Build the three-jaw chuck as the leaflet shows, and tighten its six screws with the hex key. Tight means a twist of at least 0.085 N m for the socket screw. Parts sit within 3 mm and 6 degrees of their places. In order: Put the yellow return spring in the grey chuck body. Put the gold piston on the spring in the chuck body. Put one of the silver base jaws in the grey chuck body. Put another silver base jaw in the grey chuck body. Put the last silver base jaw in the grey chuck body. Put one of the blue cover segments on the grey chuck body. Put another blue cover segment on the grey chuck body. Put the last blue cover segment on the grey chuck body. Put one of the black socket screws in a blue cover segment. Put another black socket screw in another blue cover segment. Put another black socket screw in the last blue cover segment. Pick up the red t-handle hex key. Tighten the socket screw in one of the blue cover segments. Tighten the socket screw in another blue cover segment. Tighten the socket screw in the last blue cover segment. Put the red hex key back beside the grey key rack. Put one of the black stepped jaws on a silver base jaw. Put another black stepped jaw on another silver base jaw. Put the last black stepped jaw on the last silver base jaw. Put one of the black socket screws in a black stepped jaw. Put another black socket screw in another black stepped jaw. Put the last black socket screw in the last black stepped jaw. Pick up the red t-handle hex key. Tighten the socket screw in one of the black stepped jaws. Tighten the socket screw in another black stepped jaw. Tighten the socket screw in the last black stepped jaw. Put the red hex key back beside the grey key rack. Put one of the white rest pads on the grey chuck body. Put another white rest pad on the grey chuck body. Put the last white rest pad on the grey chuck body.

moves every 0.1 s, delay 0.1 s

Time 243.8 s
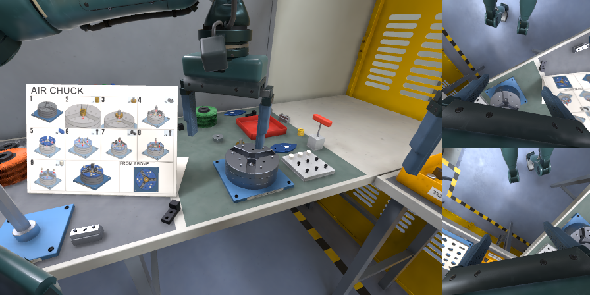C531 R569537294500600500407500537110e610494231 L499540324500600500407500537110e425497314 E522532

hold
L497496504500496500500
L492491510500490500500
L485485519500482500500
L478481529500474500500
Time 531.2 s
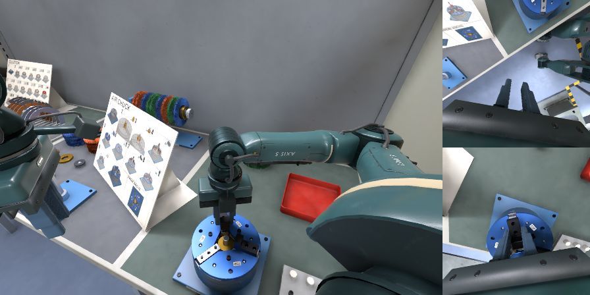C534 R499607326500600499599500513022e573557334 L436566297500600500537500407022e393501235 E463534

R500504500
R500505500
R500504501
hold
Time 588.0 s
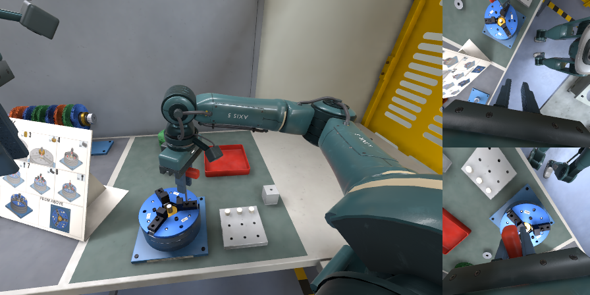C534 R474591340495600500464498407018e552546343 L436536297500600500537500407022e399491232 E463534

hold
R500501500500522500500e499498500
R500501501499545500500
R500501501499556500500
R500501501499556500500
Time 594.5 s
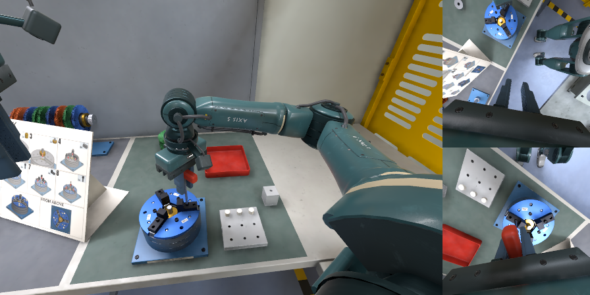C534 R475592340496600502423498436018e551548343 L436537297500600500537500407022e398491232 E463534

R500501500499556500500
R500501500499556500500
R500501500499557500500
R500501500499556501500
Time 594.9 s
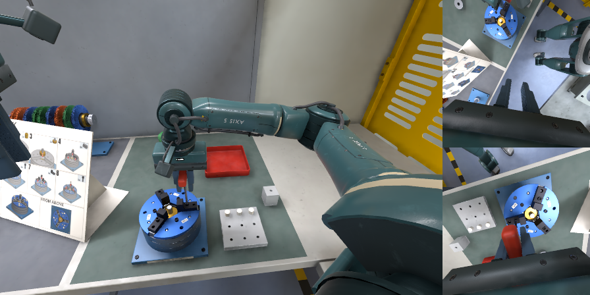C534 R475592340499600504400499503018e549549343 L436537297500600500537500407022e398491232 E463534

R500501500499556501500
R500501500499555500500
R500501500499556500500
R500501500499556500500
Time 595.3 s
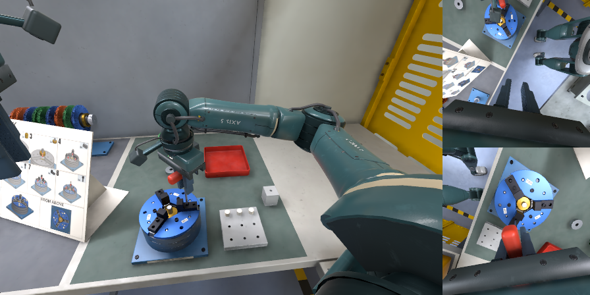C534 R475592340503600502441500581018e547550343 L436537297500600500537500407022e398491232 E463534

R500501500499556501500
R499501500500556500500e499501500
R499501500500557500500
R499501500499556500500
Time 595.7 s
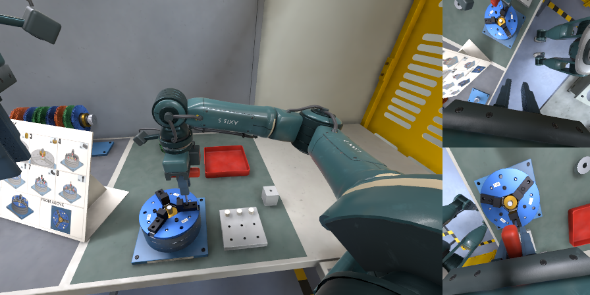C534 R475593340504600500508500600018e547551343 L436537297500600500537500407022e398491232 E463534

R500501501499556501500
R500501500500556500500
R499501500500557500500
R499501501500557500500
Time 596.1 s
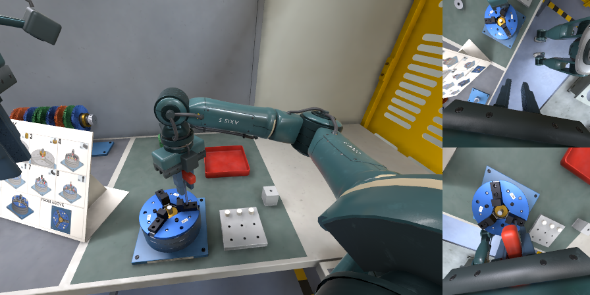C534 R475593339503600496578500563018e547552343 L436537297500600500537500407022e398491232 E463534

R499501501499556500500
R500500501499556500500
R500500501499556500500e505498500
R500500501500556500500
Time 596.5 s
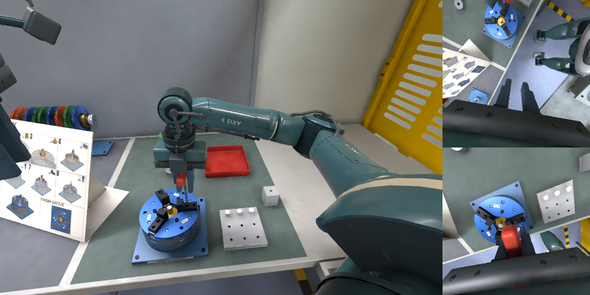C534 R475592339499600494597500477018e549553342 L436537297500600500537500407022e398491232 E463534

R499500500500556499500
R499500501499552499500
R500499501499534500500
R500497500500513500500
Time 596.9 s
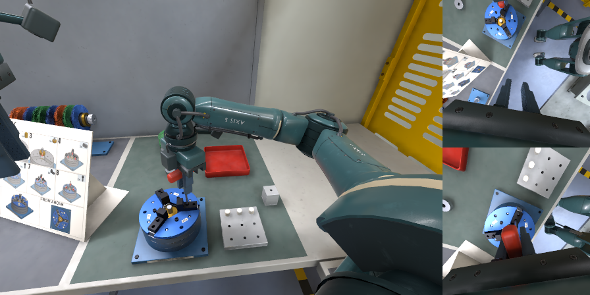C534 R475592340496600495560499420018e550554342 L436537297500600500537500407022e399491232 E463534

R500495500
R500494500501496500500
R500497500501475500500
R501499500501453500500
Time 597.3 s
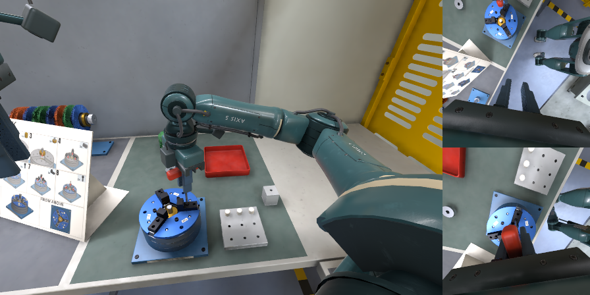C534 R475591340496600496563499423018e550553342 L436537297500600500537500407022e399491232 E463534

R500500500500442500500
R500500500501439500500
R500500499501440500500
R501500500501439500500e499487502
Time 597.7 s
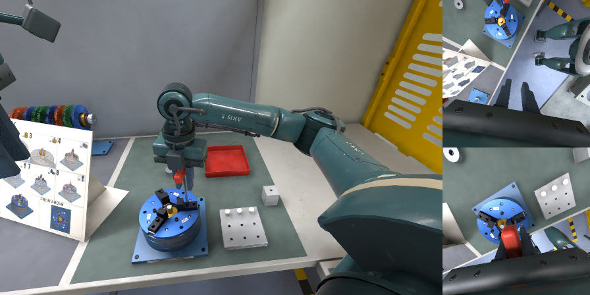C534 R475590340500600495600500494018e548552342 L436537297500600500537500407022e399491232 E463534

R501500500501439500500
R500500501501440501500
R500501500501440501500
R500500501501440500500
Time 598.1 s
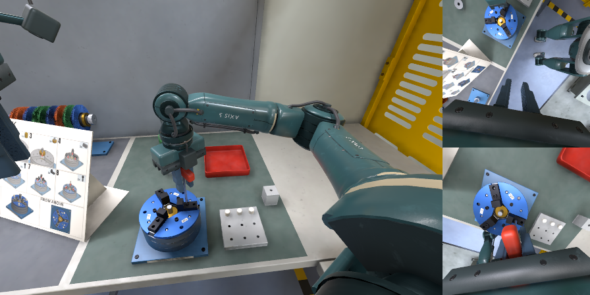C534 R475591340503600497567500574018e547549343 L436537297500600500537500407022e399491232 E463534

R501499501501440500500
R500500500501439500500e500496500
R500500500501440500500
R500500500501440500500
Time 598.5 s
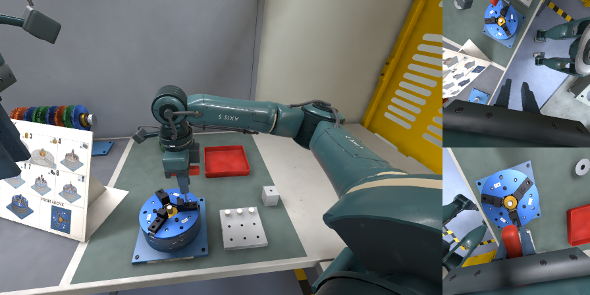C534 R475591340503600501486500599018e547549343 L436538297500600500537500407022e398491232 E463534

R500500501501439500500
R499499501501439500500
R499499500500440500500
R499500499500439500500
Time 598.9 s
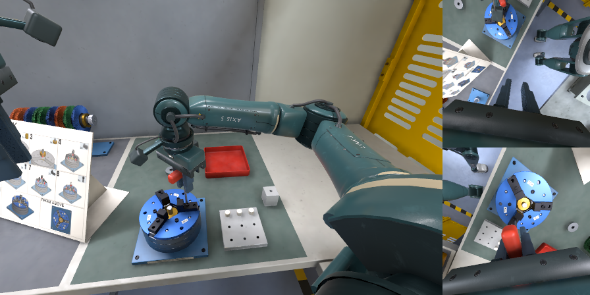C534 R475591340500600504410499544018e548548343 L436538297500600500537500407022e398491232 E463534

R500500500501439501500
R500500500501439501500
R500500500501439500500e505495500
R499500499501439500500
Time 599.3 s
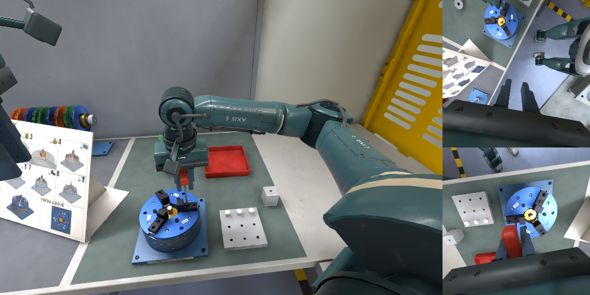C534 R475591340496600503409498458018e551547343 L436538297500600500537500407022e398491232 E463534

R499499499501439500500
R500500499501444500500
R500502500501464500500
R500503500
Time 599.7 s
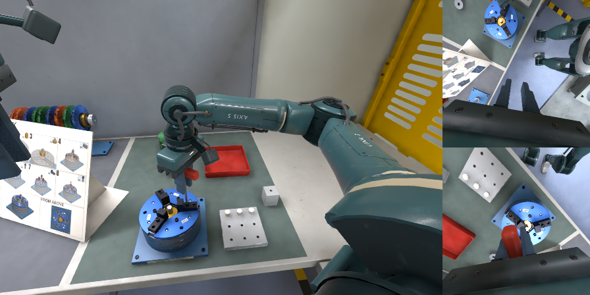C534 R474591340495600500459498409018e552546343 L436537297500600500537500407022e398491232 E463534

R500504500
R500504500500500500500
hold
hold
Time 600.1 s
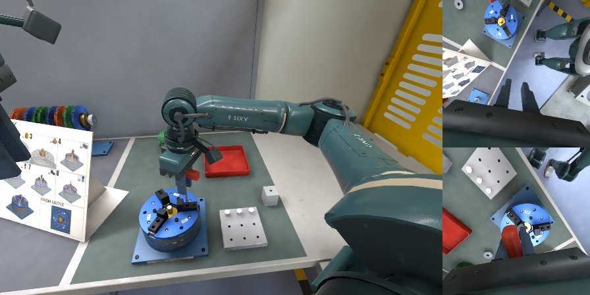C534 R474593340495600500464498407018e552547343 L436537297500600500537500407022e398491232 E463534

hold
R500501500499522500500
R500501500499545500500
R500501500499556500500
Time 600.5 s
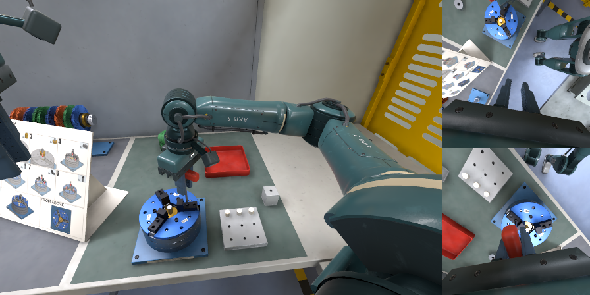C534 R474593340495600501446498416018e552547343 L436537297500600500537500407022e398491232 E463534

R500501500499556500500
R500501500499556501500
R500501500499555501500
R500501500499556500500e496498501
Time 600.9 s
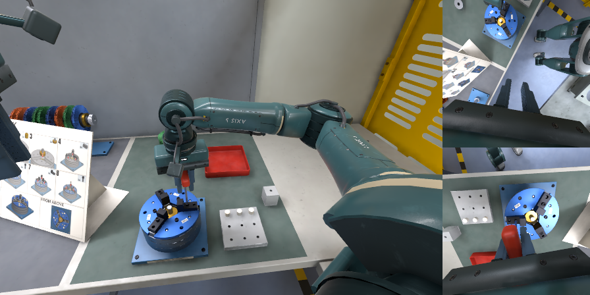C534 R475593340498600504400498492018e550548343 L436537297500600500537500407022e398491232 E463534

R499501500499556500500
R499501500499556500500
R500501500499556501500
R500501500499556501500
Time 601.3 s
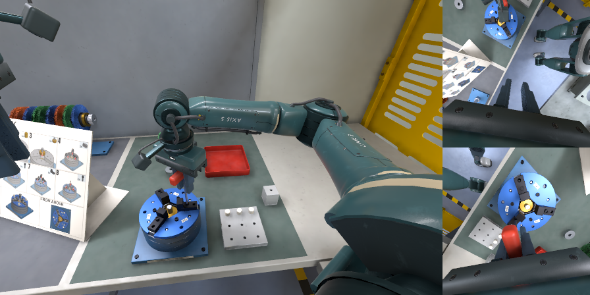C534 R475592340502600503426500567018e548547343 L436537297500600500537500407022e399491232 E463534

R500501500499556501500
R499501500499556500500
R499501500500556500500
R499501500500556500500
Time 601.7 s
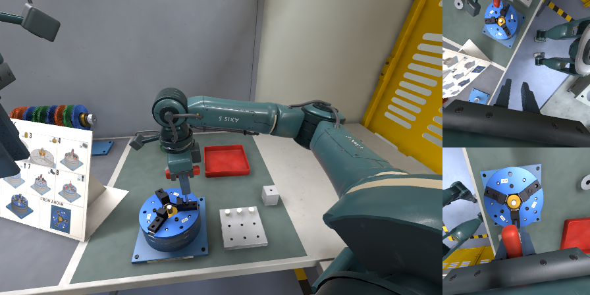C534 R475592340504600500498500600018e547549343 L436537297500600500537500407022e399491232 E463534

R500501500500556501500
R499501500499556501500
R499501501499556500500
R499501501499556500500
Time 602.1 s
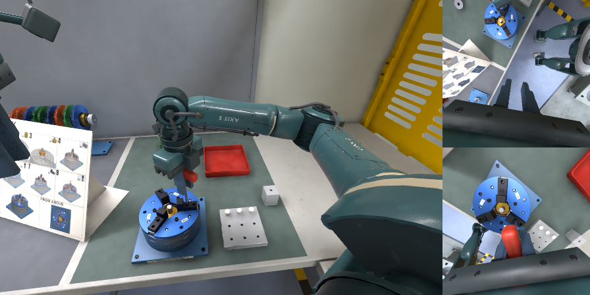C534 R475592339503600496571501571018e547550343 L436537297500600500537500407022e398491232 E463534

R499501500500556500500
R500501500500557500500
R500501501500556500500
R500501501499556500500e505500499
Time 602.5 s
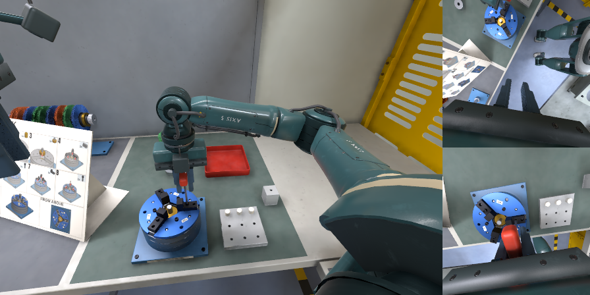C534 R475592339500600495600500497018e549551343 L436537297500600500537500407022e399491232 E463534

R499501501499556500500
R499501501499557500500
R500500501499553499500
R500499500500533499500
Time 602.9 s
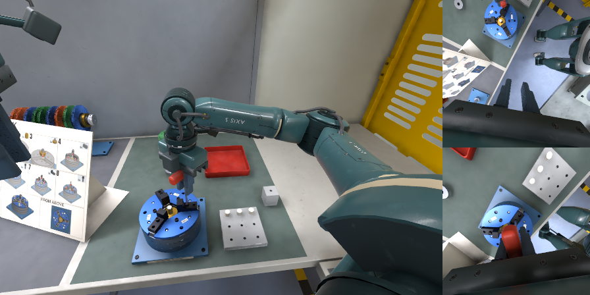C534 R475593339496600495574499432018e550552342 L436537297500600500537500407022e398491232 E463534

R500497500500513500500
R500496500
R500495500500496500500
R500497500501475500500
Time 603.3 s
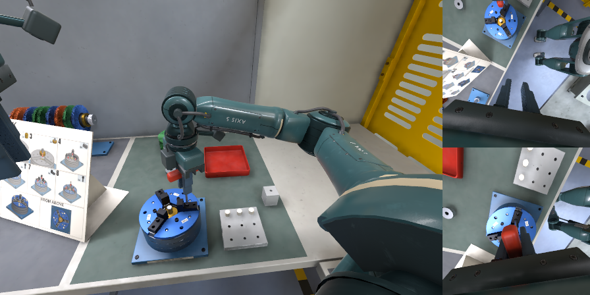C534 R475592339496600496559499419018e550552342 L436537297500600500537500407022e398491232 E463534

R500499500501453500500
R501500500501442500500
R501500500501440500500
R500500500501439500500
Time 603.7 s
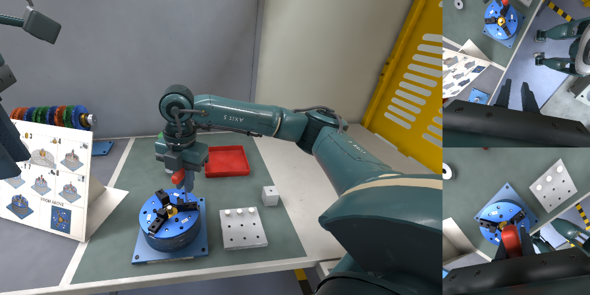C534 R475591339499600495596500472018e549552342 L436537297500600500537500407022e398491232 E463534

R500500500501439500500
R500499500501440500500e497495501
R500499501501440501500
R500500501501440501500
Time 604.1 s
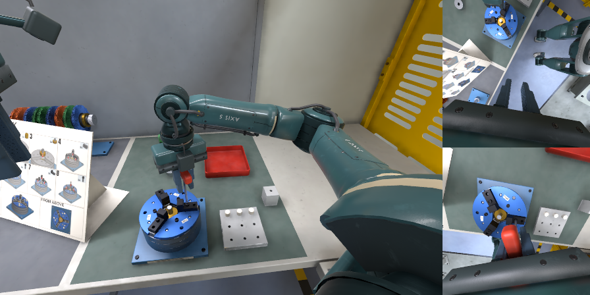C534 R475591339503600496583500556018e547551343 L436537297500600500537500407022e398491232 E463534

R500501500501438500500
R500500500501439500500
R500499500501440500500
R500499501501439501500
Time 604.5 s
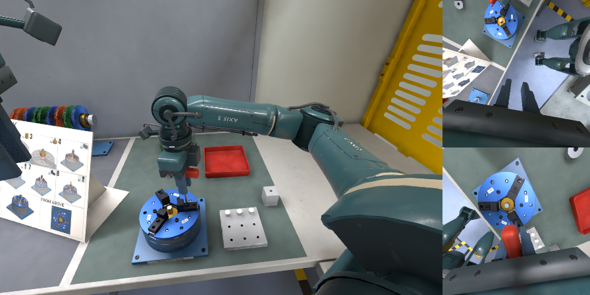C534 R475592340504600500497500600018e547550343 L436538297500600500537500407022e398491232 E463534

R500500501501440501500
R500500500501440500500
R500500500501439500500
R499500500501439500500e505496500
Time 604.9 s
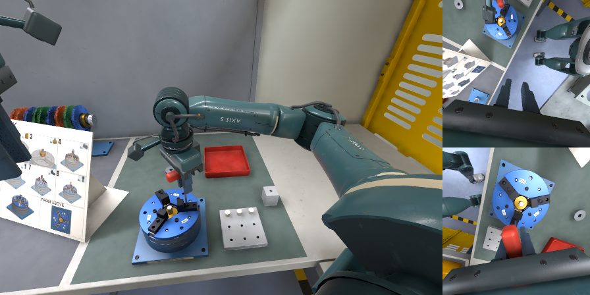C534 R475591340501600503429499570018e548549343 L436538297500600500537500407022e398491232 E463534

R499500500501439500500
R500500500501439500500
R500500500501439500500
R500500500501440500500
